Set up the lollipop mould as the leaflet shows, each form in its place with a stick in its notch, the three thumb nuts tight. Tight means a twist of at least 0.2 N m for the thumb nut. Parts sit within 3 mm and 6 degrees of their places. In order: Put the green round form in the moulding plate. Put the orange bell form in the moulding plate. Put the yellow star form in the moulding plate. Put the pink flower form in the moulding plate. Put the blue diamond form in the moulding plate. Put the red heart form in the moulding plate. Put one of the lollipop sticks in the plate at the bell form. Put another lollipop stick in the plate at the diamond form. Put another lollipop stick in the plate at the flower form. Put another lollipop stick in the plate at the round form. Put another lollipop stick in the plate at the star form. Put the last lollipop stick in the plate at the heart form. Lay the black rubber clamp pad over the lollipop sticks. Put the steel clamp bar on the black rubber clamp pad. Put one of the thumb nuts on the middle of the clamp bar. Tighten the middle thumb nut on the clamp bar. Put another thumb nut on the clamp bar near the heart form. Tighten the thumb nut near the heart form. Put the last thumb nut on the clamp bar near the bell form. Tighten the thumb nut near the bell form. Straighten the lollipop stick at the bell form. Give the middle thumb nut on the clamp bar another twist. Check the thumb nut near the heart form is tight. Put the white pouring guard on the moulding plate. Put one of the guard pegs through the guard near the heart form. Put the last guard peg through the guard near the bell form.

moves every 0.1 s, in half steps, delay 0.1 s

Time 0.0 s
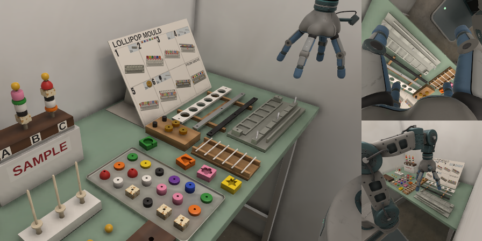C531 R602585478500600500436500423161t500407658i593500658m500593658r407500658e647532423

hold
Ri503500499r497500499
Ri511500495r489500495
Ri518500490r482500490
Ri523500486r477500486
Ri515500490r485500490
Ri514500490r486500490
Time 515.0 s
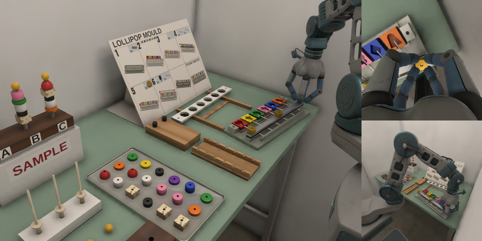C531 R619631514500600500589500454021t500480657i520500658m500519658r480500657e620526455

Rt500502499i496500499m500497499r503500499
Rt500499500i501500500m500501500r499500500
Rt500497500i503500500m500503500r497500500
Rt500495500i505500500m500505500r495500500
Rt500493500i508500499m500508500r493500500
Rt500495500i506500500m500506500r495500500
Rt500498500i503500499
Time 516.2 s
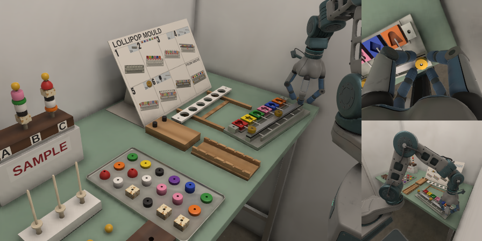C531 R619631514500600500593500463037t500472657i528500657m500528658r472500657e620526454

R497500500500434500500
R499500501500422500500
R500500500500410500500
R500500500500400500500
R500500500500394500500
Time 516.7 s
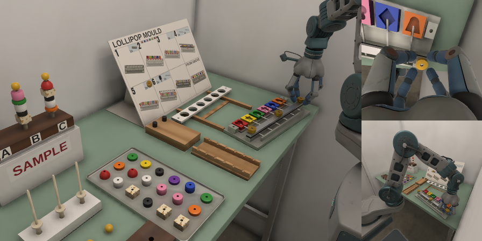C531 R619631514500600500591500542037t500472657i528500657m500528658r472500657e622525455

R500500500500392500500
R500500500500390500500
R500498500500390500500e522500504
R500500500499390501500
R501500499499390501500
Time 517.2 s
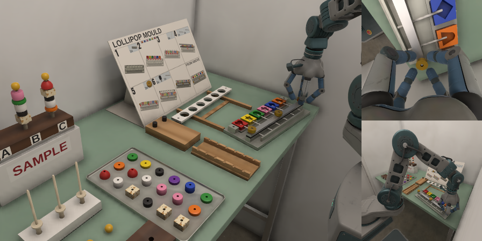C531 R619631514500600500522500598037t500472657i528500657m500528658r472500657e626525455

R500500500500390500500
R499500501500390500500
R500500500500390500500
R500500500500390500500
R499498499500392500500
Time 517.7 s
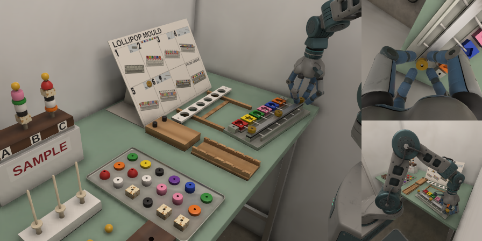C531 R619631514500600500428500569037t500472657i528500657m500528658r472500657e630525456

R500500500500400500500
R500500500500410500500
R500500500500426500500
R500500500500442500500
R500500500500468500500
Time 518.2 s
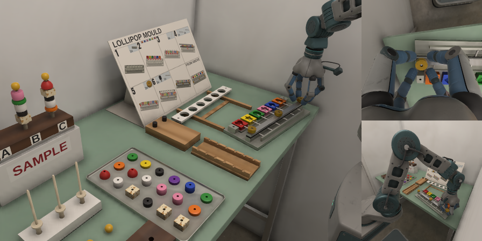C531 R619631514500600500400500494037t500472657i528500657m500528658r472500657e633526456

hold
hold
R500500500500500500500t500504500i496500500m500494499r504500500
hold
Rt500504500r504500500
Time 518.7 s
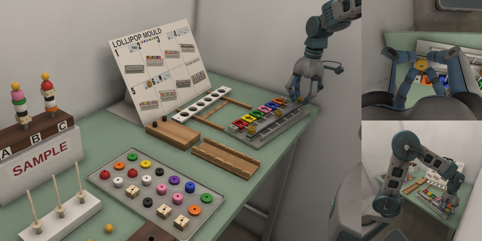C531 R619631514500600500401500484031t500475657i526500657m500524657r475500657e633526456

Rt500504500i496500500m500496500r505500500
Rt500504500i496500500m500496500
Rt500504500i496500500r505500500
Rt500505500i496500500m500499500r500500501
Rt500499500i496500500m500501500r499500500
Rt500501500i499500500m500499500r502500499
R500500500t500508496i489500495m500487494r515500493
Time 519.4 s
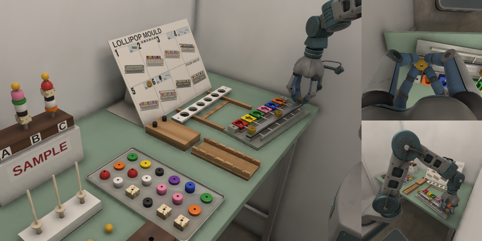C531 R619631514500600500401500485022t500480658i520500657m500520657r479500658e633526456

Rt500515492i481500489m500478488r524500487
Rt500515492i479500488m500478488r524500487
hold
R500498500500504500500t500514493i479500488m500478488r523500487
R500498500500518500500t500515493r524500487
R500498500501536499500t500515492i478500487m500477487
R500498500501552499500m500476487r525500486
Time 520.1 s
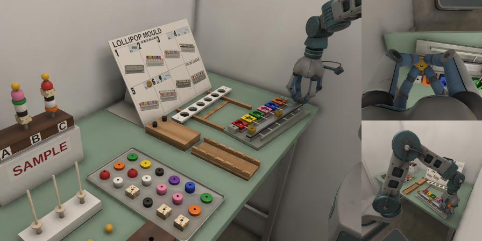C531 R619631514500600500400500490019t500481657i519500657m500519657r481500657e633526456

R500498500500562500500i477500486m500476486
R500498500500564500500t500517491i475500485m500474485r527500484
R501498499500564500500r528500484
R501498499500564500500
R503498500500564500500
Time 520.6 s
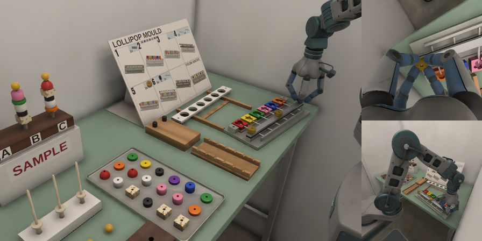C531 R619631514500600500410500543019t500481657i518500656m500519657r481500657e631525456

R503498500500566500500t500519489i472500482m500471482r530500481
R503498500500566500500
R503498500500566500500
R503498500500566500500t500519490e500500500
R501498499500566500500
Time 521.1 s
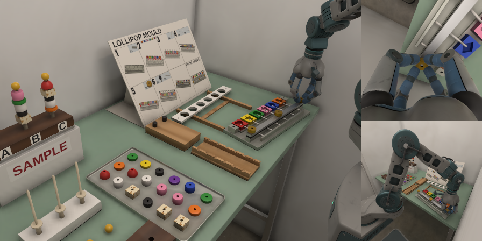C531 R619631514500600500455500589019t500481656i519500656m500519657r481500657e629525456

R501498499500562500500
R501498499500554500500
R503498500500544500500
R503498500500528500500
hold
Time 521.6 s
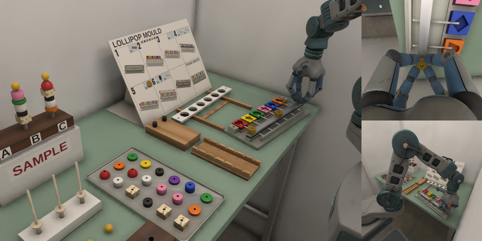C531 R619631514500600500499500600019t500481656i519500657m500519657r481500657e627525455

hold
Rt500514493i478500487m500477487r523500487
R501498499t500505497i492500496m500492496r508500496
Rt500499500i501500500m500501500r499500500
Rt500497500i503500500m500503500r497500500
Rt500495500i504500500m500504500r495500500
R500500500t500493501i506500500m500506500r492500500
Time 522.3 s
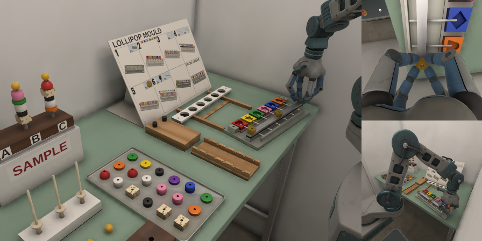C531 R619631514500600501501499600025t500479657i522500657m500523657r478500657e628525455

Ri507500500m500506500r494500500
Ri504500500m500504500
Rm500501500
hold
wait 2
R500490500
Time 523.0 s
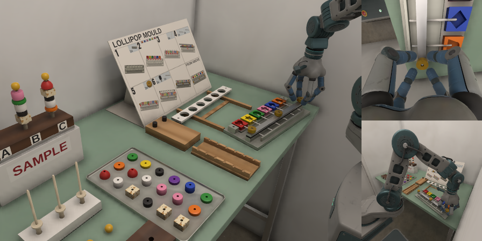C531 R619631514500600500502500600037t500472658i528500657m500528657r472500657e627525455

R500478500
R496472498500508500500
R493474498500516500500
R486484499499526499500
R482494501500532500500
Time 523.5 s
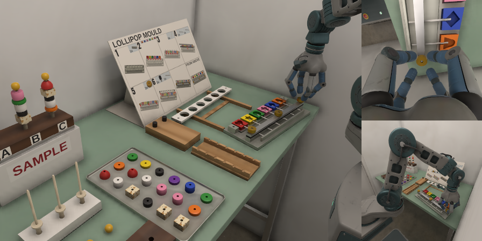C531 R618626514500600501510499599037t500472658i528500657m500528657r472500657e626524452

R480500499499536501500
R483500499499536501500
R482500501500536500500
R479500500500536500500
R480498499500536500500
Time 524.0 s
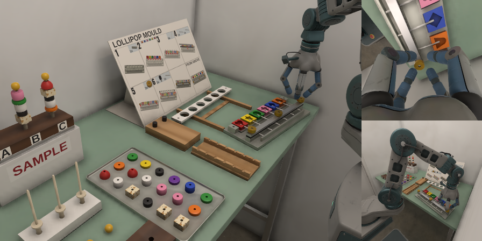C531 R613625514500600500542500591037t500472658i528500657m500528657r472500657e623524453

R482498498500536500500
R483500499500534500500
R483500499500530500500
R487500501500524500500
R492498500500516500500
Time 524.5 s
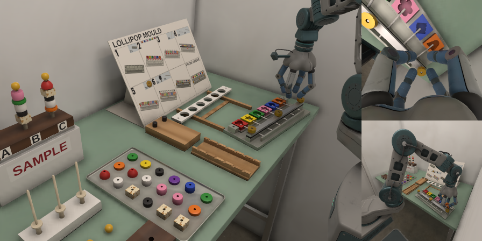C531 R608625514500600500568500573037t500472658i528500657m500528657r472500657e619524452

hold
hold
R500500500
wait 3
Rt500496501i505500502m500503501r495500502
Rt500481505i524500506m500519505r480500505
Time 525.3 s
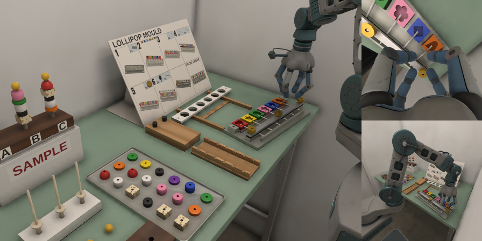C531 R607625514500600500571500570037t500472658i528500657m500528657r472500657e619524452

Rt500458505i554500503m500539505r435500500
Rt500446500i579500487m500555501r424500490
Rt500457496i565500482m500549496r434500482
Rt500473494i540500483m500532494
Ri517500489r484500490
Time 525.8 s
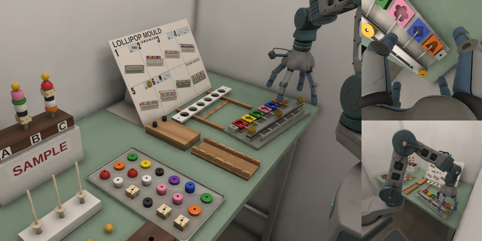C531 R607625514500600500571500570142t500418661i600500654m500578662r400500655e619524452

Ri512500491r486500489
Ri510500492
Rt500512500m500489500
Rm500488500
Rt500511500m500489500
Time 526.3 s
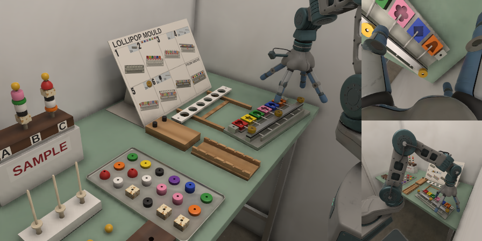C531 R607625514500600500571500570156t500413658i624500639m500588658r377500639e619524452

Rt500510499m500490499
Rt500511500m500489500
Rt500511500m500489500
Rt500511500m500489500
Rt500511500m500489500
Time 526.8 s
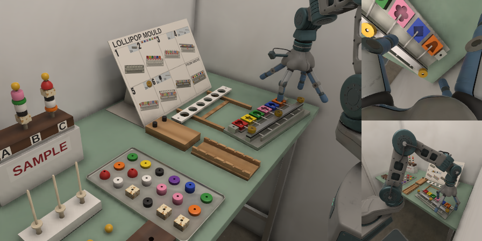C531 R607625514500600500571500570125t500429658i624500638m500572658r376500638e619524452

Rt500511500m500489500
Rt500511500m500489500
Rt500512500m500489500
Rt500512500m500488500
Rt500512500m500488500
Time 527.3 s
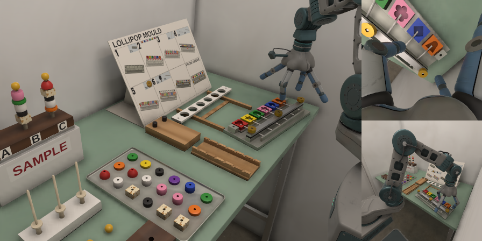C531 R607625514500600500571500570088t500448658i624500638m500555658r376500638e619524452

Rt500513500m500488500
Rt500513500m500487500
Rt500513500m500487500
Rt500513500m500487500
Rt500513500m500487500
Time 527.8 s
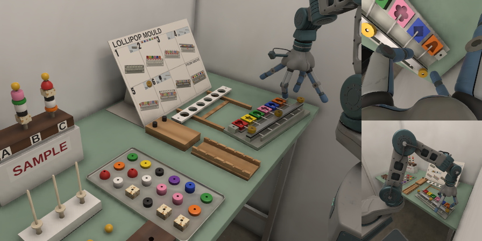C531 R607625514500600500571500570050t500468658i624500638m500537658r376500638e619524452

Rt500513499m500487499
Rt500506499m500487499
Rm500494499
Rt500506498i499500501m500492497r502500501
Rt500503500i499500500m500496500r500500499
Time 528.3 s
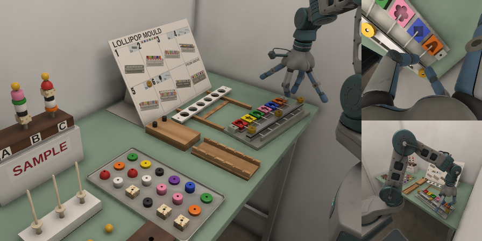C531 R607625514500600500571500570021t500481657i624500638m500521657r376500638e619524452

Rt500504498i499500501m500492497r501500501
Rt500510494i496500504m500482491r503500503
Rt500501500i501500500m500499500r499500500
Rt500504498i497500502m500494497r503500503
Rt500492504i502500498m500510505r498500498
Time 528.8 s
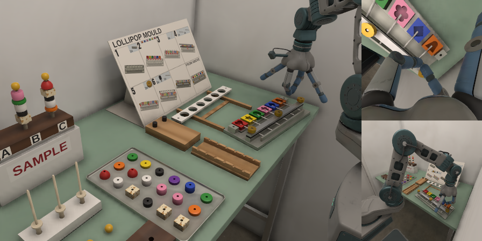C531 R607625514500600500571500570002t500489654i622500640m500509653r378500640e619524452

Rt500499500i499500500m500499500r501500500
Rt500494503i503500497m500508504r498500498
Rt500501500i500500501m500499500r501500500
Rt500505498i497500503m500493497r505500504
Rt500508496i493500505m500488494r507500505
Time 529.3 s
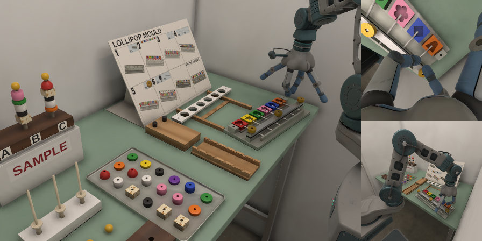C531 R607625514500600500571500570010t500485656i623500639m500513655r378500640e619524452

Rt500506497i493500505m500491495r507500505
Rt500494504i504500496m500509505r496500497
R500504500t500491504m500513506r492500494
R500512500
R500518500i502500499m500506502
